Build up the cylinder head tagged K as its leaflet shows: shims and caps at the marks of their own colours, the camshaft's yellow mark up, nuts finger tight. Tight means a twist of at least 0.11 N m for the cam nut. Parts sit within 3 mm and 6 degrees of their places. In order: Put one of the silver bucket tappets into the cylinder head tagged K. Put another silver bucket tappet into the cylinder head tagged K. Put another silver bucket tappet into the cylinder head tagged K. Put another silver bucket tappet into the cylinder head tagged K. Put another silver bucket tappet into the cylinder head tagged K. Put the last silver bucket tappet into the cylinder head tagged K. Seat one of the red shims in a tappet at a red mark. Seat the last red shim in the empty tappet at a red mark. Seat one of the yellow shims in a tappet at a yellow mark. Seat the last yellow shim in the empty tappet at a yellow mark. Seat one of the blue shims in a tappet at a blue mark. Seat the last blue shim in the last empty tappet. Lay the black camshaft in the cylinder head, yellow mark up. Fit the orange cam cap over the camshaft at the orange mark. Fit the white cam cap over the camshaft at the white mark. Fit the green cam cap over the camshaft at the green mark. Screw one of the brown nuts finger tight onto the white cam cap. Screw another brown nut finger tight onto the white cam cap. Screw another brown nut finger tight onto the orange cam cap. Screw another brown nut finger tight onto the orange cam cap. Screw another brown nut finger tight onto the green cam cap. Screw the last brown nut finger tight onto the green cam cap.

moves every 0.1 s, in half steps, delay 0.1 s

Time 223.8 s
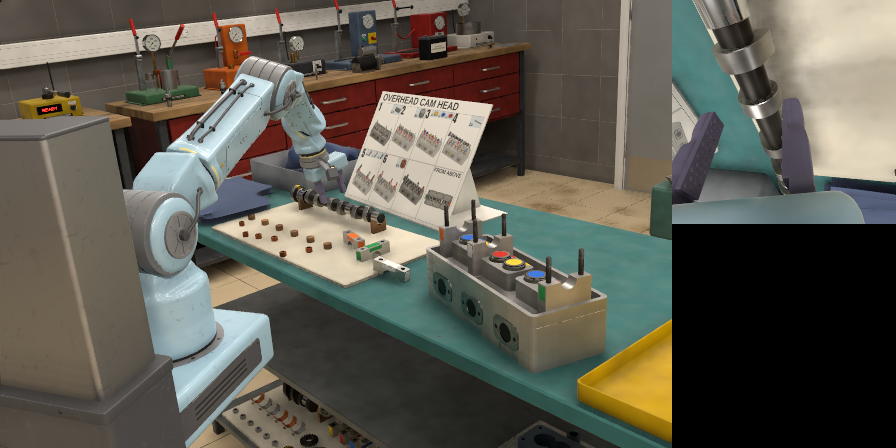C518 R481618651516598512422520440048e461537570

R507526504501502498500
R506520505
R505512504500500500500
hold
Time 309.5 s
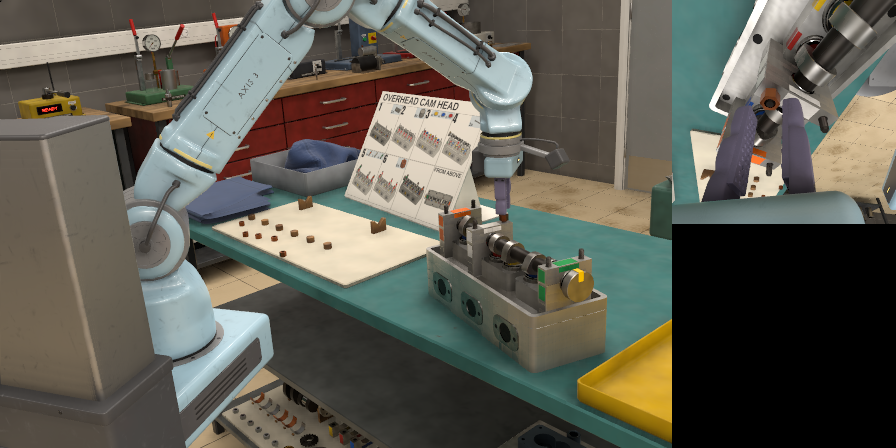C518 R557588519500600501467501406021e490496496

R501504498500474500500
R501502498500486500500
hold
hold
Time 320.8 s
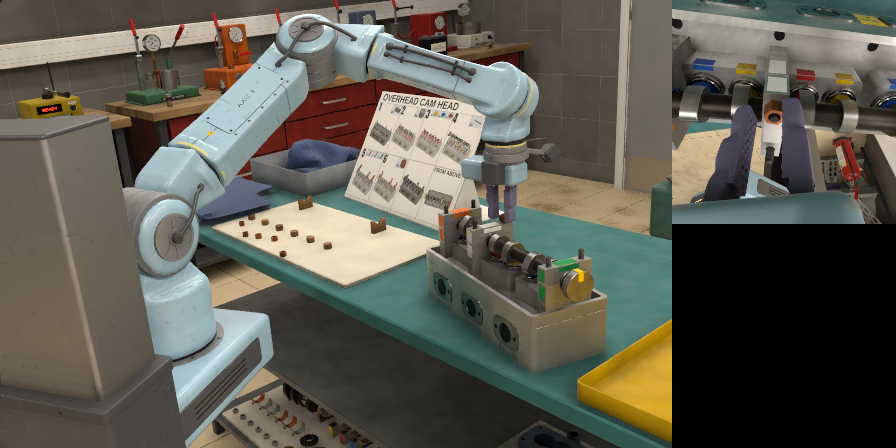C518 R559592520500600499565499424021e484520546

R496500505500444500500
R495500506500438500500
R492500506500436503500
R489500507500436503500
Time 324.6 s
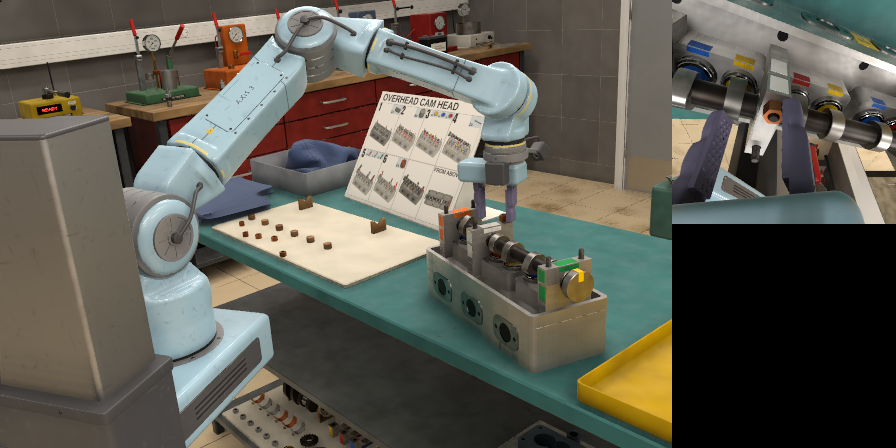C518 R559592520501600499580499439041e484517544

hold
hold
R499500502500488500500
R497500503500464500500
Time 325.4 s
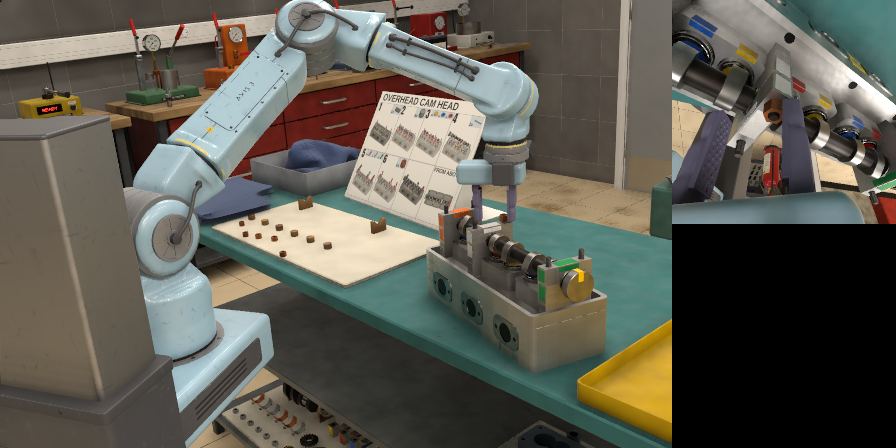C518 R559592521502600500596499474041e484512539

R487500503500442503500
R486500504500442503500
R485500503499440504500
R497498497500522500500
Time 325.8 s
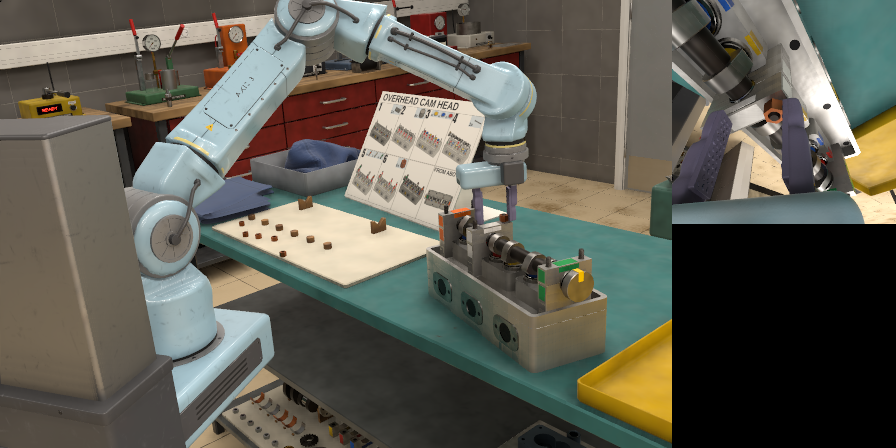C518 R559592521502600500598498517041e484508534

hold
hold
hold
hold
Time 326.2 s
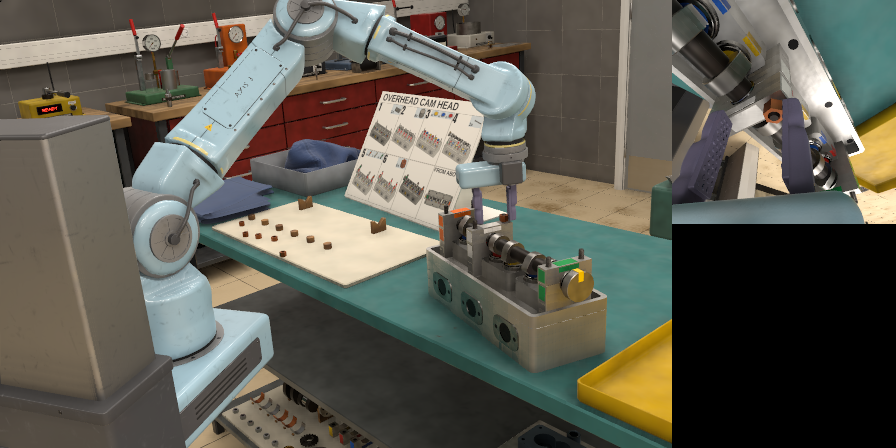C518 R559592521503600500600497502041e484510536

R497500500502516501500
R497500500502532501500
R497500500499540502500
R497500500499540502500
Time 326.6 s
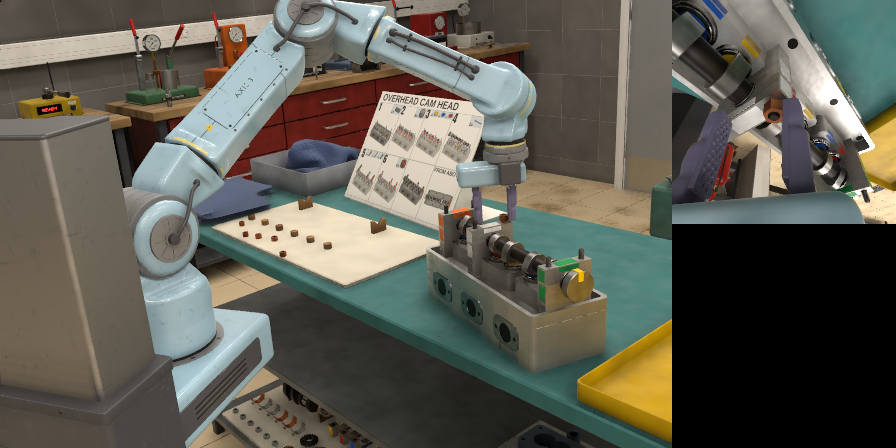C518 R559592521502600500599498487041e484511538

R497500500500540500500
R497500500500536500500
R496500502500522500500
hold
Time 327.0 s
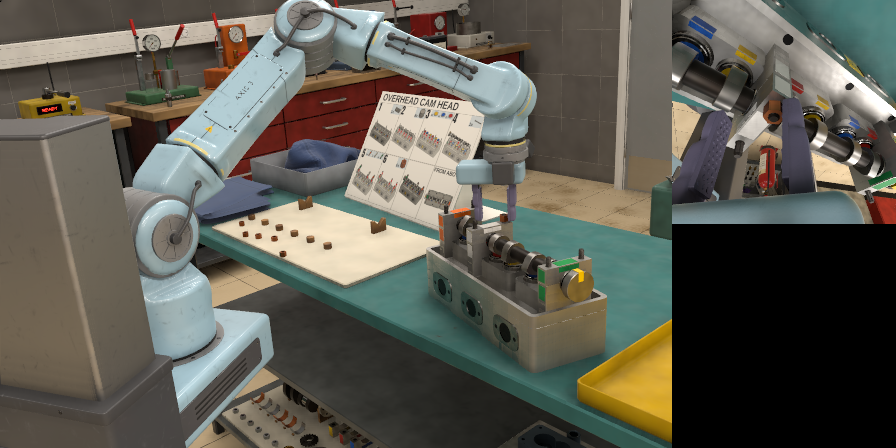C518 R559592521502600499592497460041e483514541

hold
R497500503502500501460
R499500502
hold
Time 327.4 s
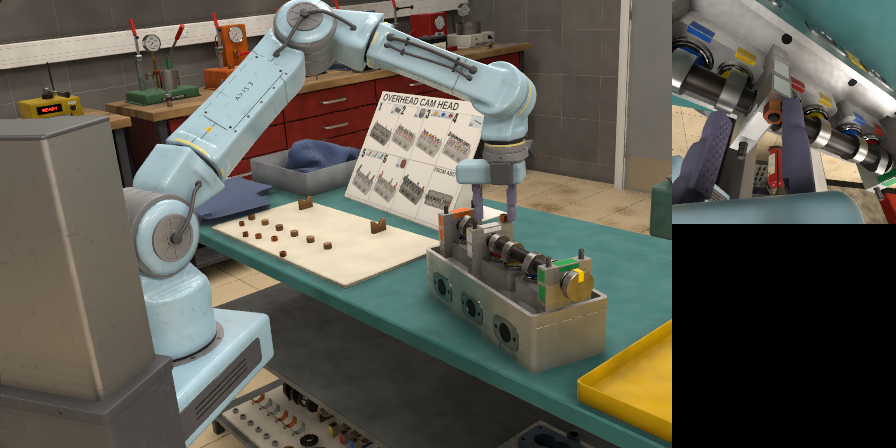C518 R559592521502600499591497459038e484514541

hold
R499500502
R500500500
hold
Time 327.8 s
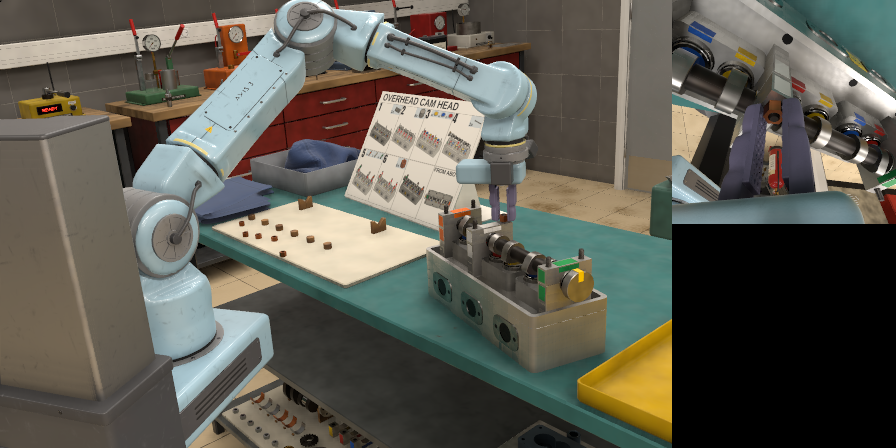C518 R559592521502600499591498459013e484514541

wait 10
R500500500
hold
hold
hold
hold
hold
hold
hold
hold
R500500500498514499500
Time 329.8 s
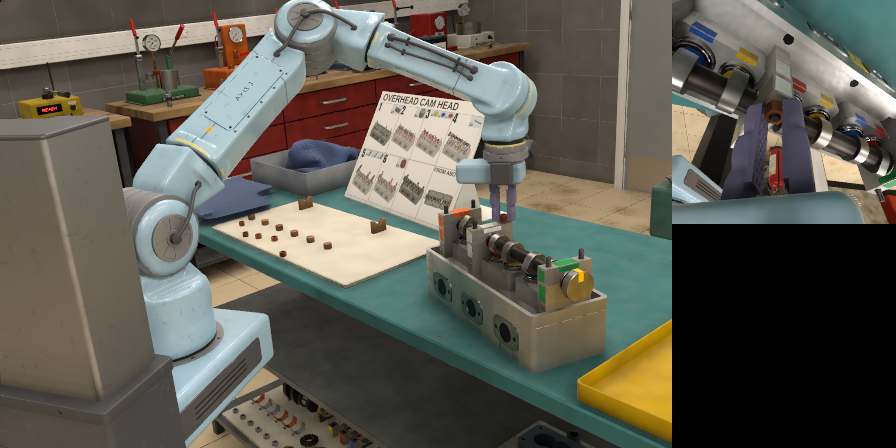C518 R559592521502600500591498459012e484514541

R498500499500540500500
R498500496500556500500
R498500499500546500500
R498500499498522499500
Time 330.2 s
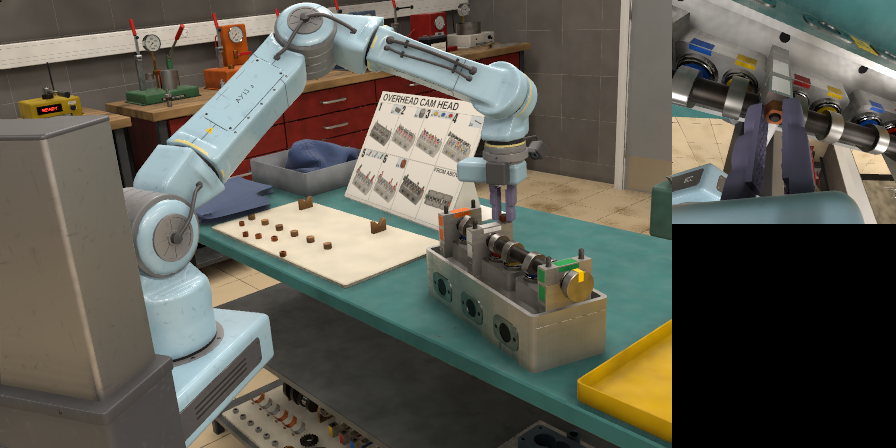C518 R559592521502600499576498434012e483517544

hold
hold
R500500500500500500529
hold
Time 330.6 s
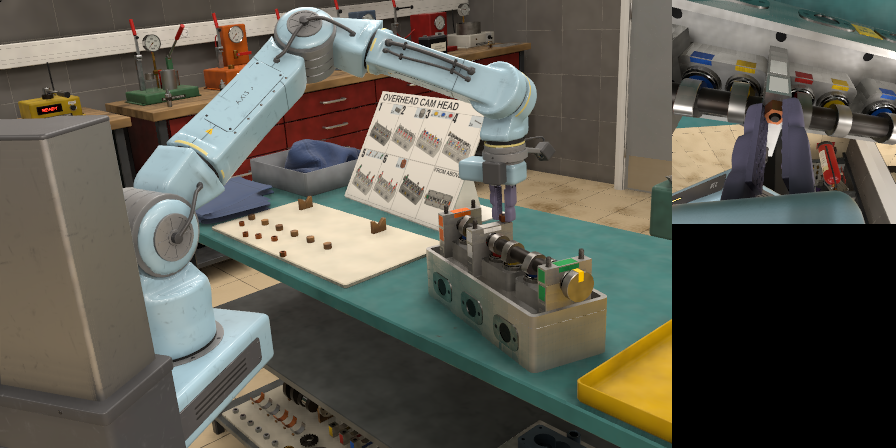C518 R559592521502600499572498430012e483517545

hold
hold
hold
hold
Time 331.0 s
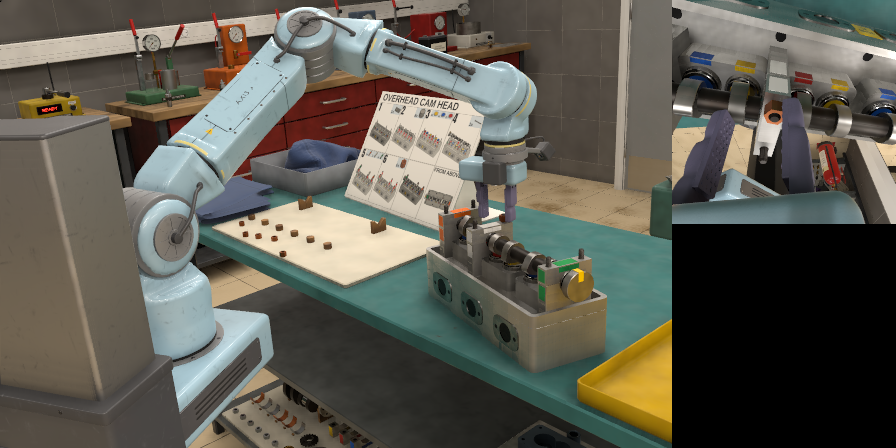C518 R559592521502600499572498430041e483517545

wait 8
R501498498502500501482
R505496497503498503500
R505496497503482503500
R506498499502464501500
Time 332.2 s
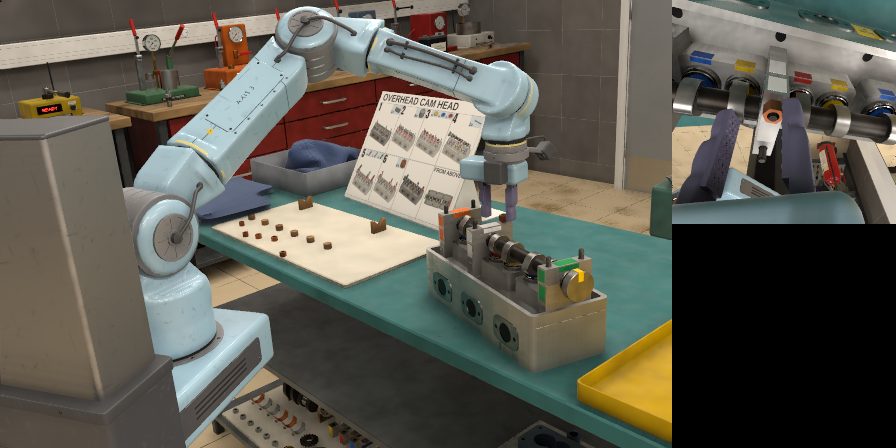C518 R559591520501600500573500432024e485517542

R505498504500444500500
R503500505500424500500
R502500510500408500500
R502500510500400500500
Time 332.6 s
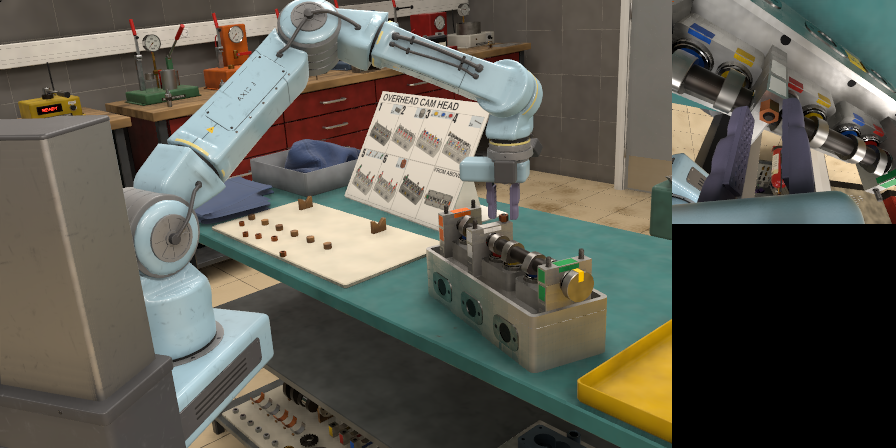C518 R560591521500600501596500473023e486512537

R500500510500392500500
R497498510498394499500
R494498511498396499500
R494500508500394500500
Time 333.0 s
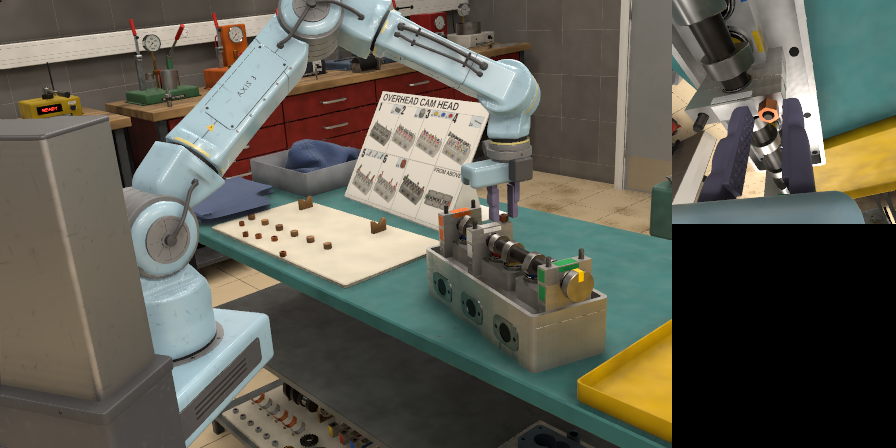C518 R560591523500600500586500551023e486505529

R493500505500394500500
R491500505500396500500
R489500504500392500500
R490500500500390500500
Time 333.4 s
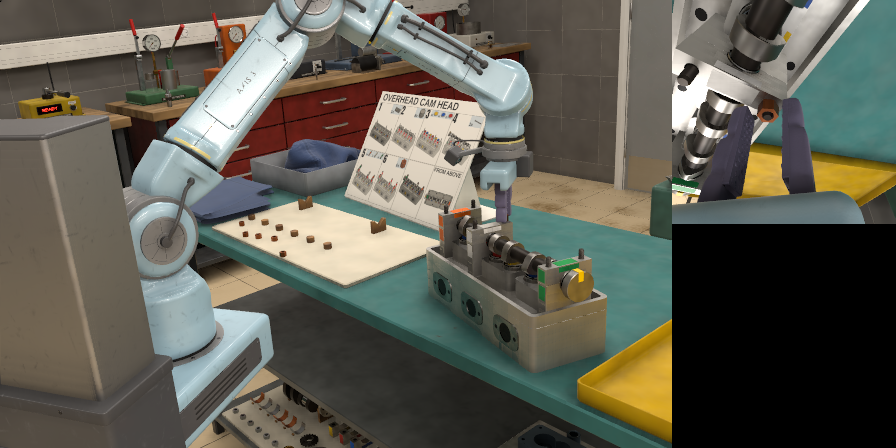C518 R558591524500600500523500597023e487501520

R490500500500394500500
R490498500500394500500
R491498495500394500500
R494500492501394498500
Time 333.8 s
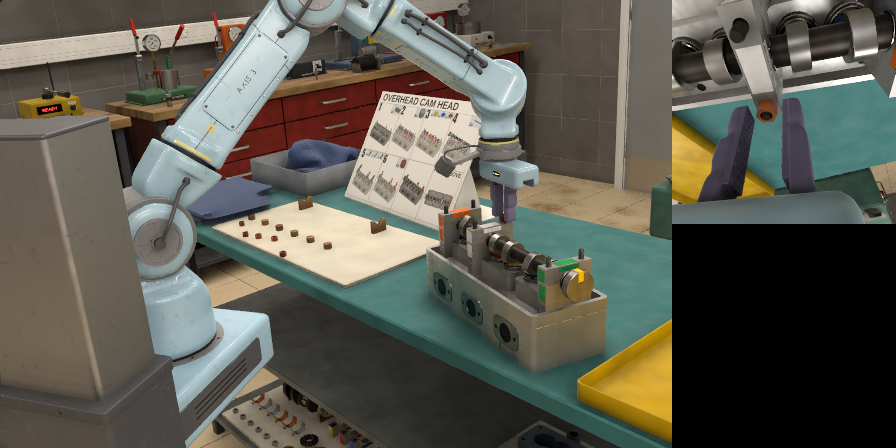C518 R556591524500600500444500583023e487498511

R494502492501396498500
R495500491500392500500
R498500490500394500500
R499500489500392500500
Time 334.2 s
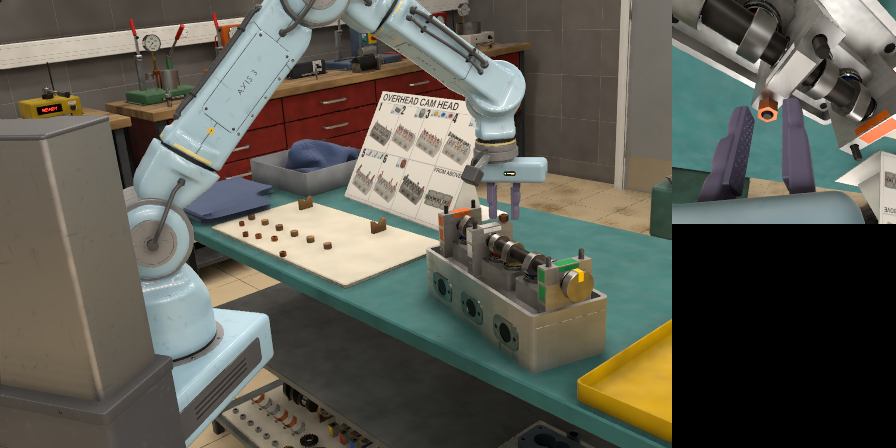C518 R555591522500600500402500518023e489496503

R502500488500394500500
R503500490501396498500
R505500491501402498500
R505500494500412500500
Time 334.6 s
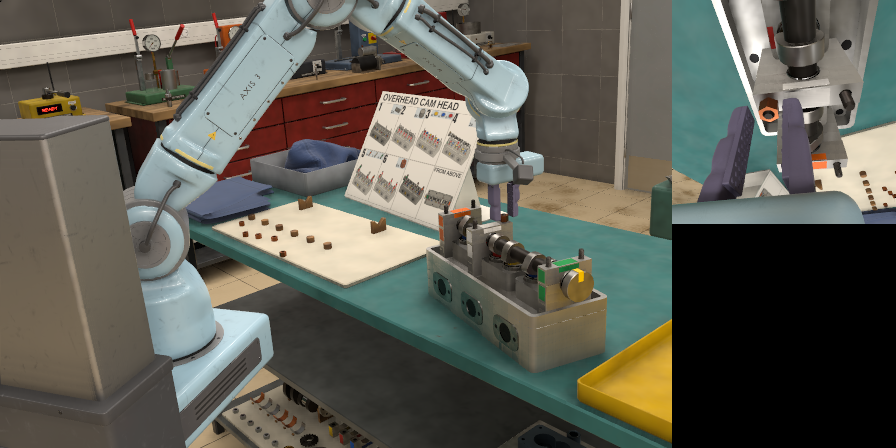C518 R555591520500600500418500442023e491496495

R505500497500424500500
R507502498500436500500
R504502498500452500500
R504502501500464500500
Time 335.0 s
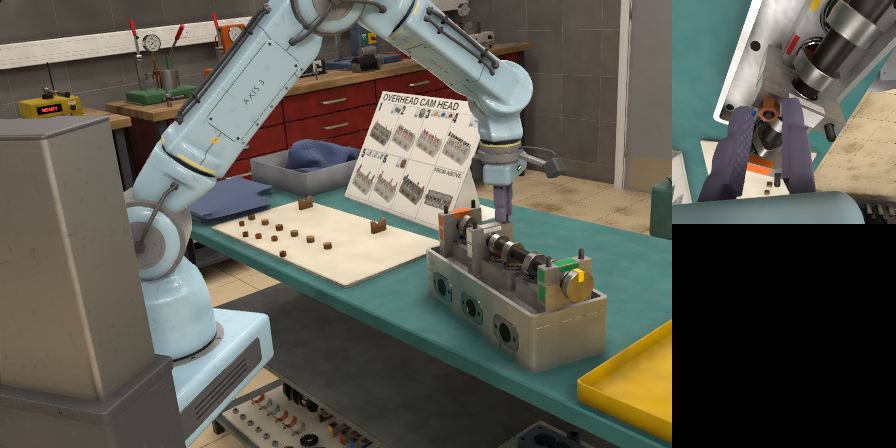C518 R557591519500600500460500408023e493498490

R503502503500476500500
R503502503500486500500
R502502504500494500500
hold
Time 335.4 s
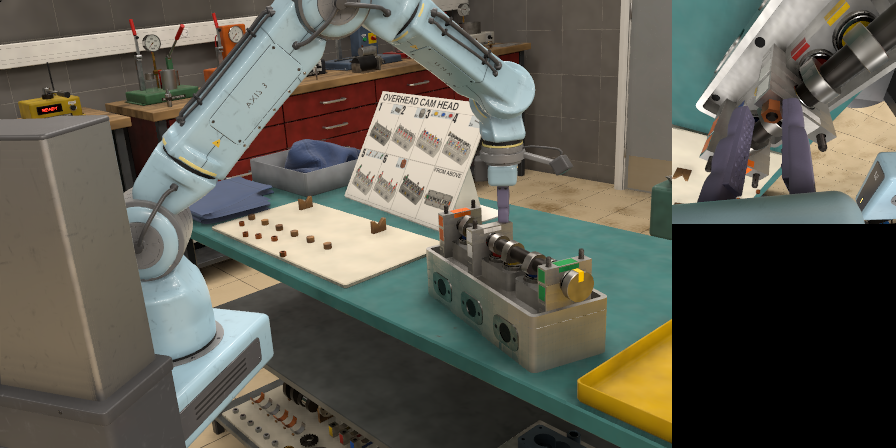C518 R557592520500600500475500403023e494498490

R500500503
hold
hold
R502500501500500500492
R502502501
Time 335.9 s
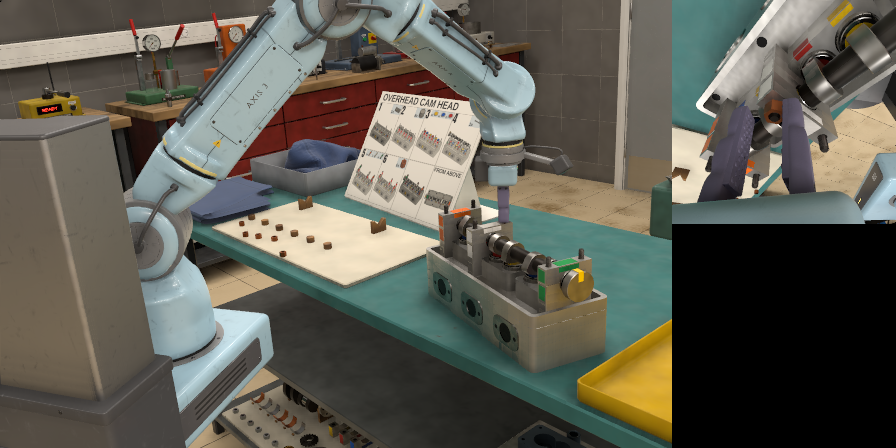C518 R557592520500600500475500403021e494498490

R500502503
hold
R500500503500500500485
hold
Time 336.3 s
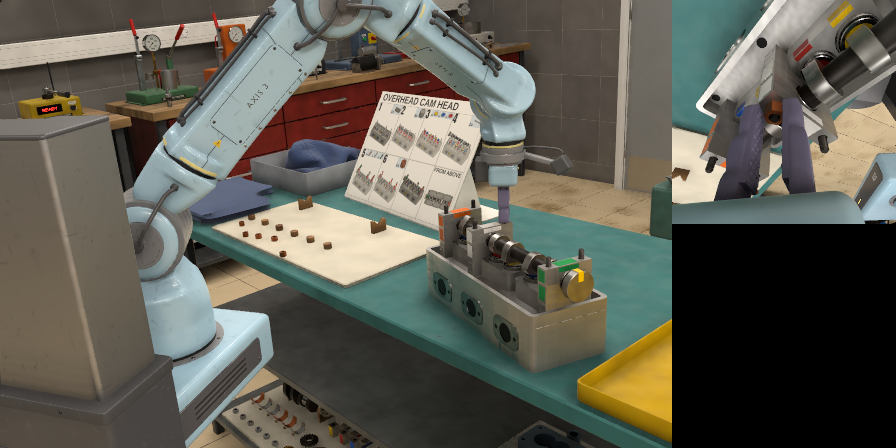C518 R557592520500600500475500403013e494499490

hold
hold
hold
hold
R499500502502508501500
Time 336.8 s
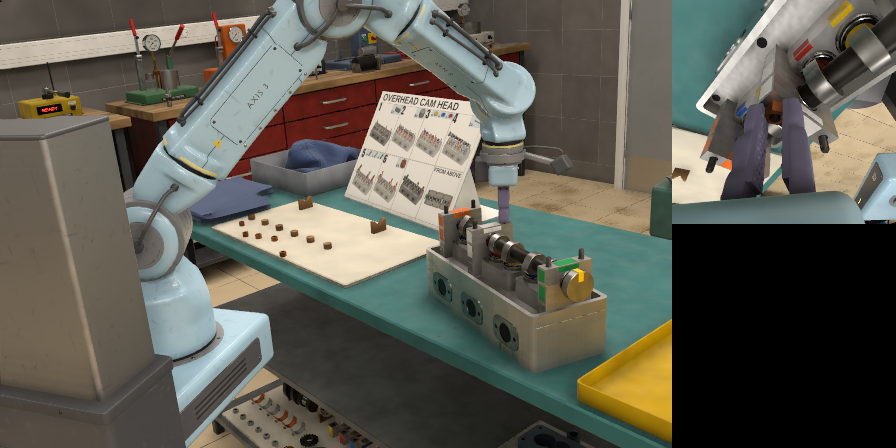C518 R557592520500600500475500403012e494499490

R499500502502516501500
R499500502500526500500
R497500503500536500500
R497500503500540500500
